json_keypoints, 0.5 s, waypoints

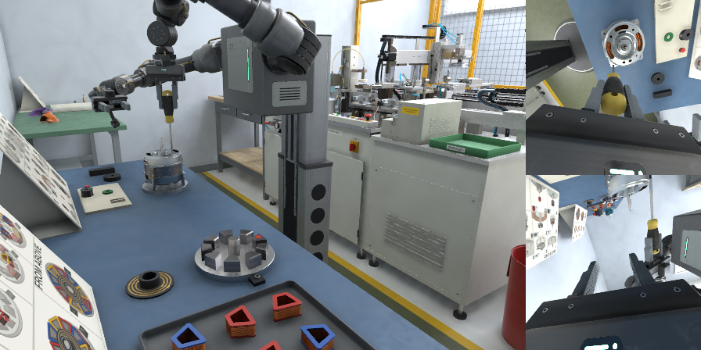R 506 -152 240, -17 98 -6, -98 -17 0, 55. L 364 -30 253, 0 0 -100, 92 -38 0, 32. Base. Camera 595 1175 390, -40 -87 -30, -91 42 -1
{"right": {"points": [526.3, -270.2, 247.2, 542.7, -145.7, 239.6, 468.5, -158.8, 239.7]}, "left": {"points": [363.5, -30.3, 372.9, 388.2, -40.2, 253.0, 339.7, -20.2, 252.8]}, "base": [0.0, 0.0, 0.000]}

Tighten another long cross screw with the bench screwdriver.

{"right": {"points": [526.4, -269.9, 247.0, 542.7, -145.5, 239.4, 468.5, -158.5, 239.4]}, "left": {"points": [362.8, -30.8, 367.0, 370.9, -37.5, 247.1, 356.0, -23.8, 247.0]}, "base": [0.1, 0.0, 0.000]}
